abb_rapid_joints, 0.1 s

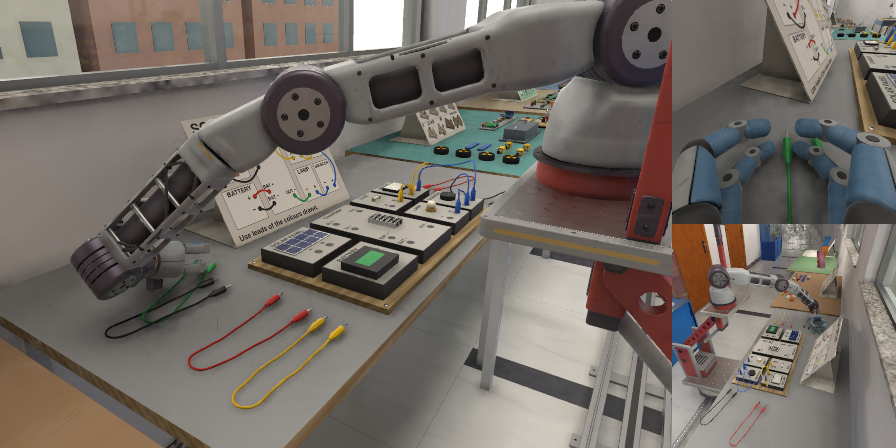R joints -35 97 36 -66 85 -135, 857 194 34, 34 -87 -36, -93 -37 0, 22, tips 18 -20 130, 18 18 128, -18 18 147, -18 -18 147. Torso joints 561. Base. Camera 128 772 451, 51 -78 -37, -84 -54 -1
MoveAbsJ [-35.1,96.8,36.4,-65.7,85.1,-135.5], vmax, fine, tool0;
g_MoveTo 22.1;
Set_thumb [18.4,-19.8,130.5];
Set_index [18.4,18.3,128.1];
Set_middle [-18.4,18.2,146.6];
Set_ring [-18.4,-18.1,146.7];
Set_torso [560.8];
Set_base [0.0,0.0,0.0];

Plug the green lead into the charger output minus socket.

MoveAbsJ [-35.1,97.1,36.1,-65.8,84.9,-134.9], vmax, fine, tool0;
Set_thumb [18.4,-20.5,130.3];
Set_index [18.4,17.4,127.9];
Set_middle [-18.4,18.2,146.7];
Set_ring [-18.4,-18.8,146.4];
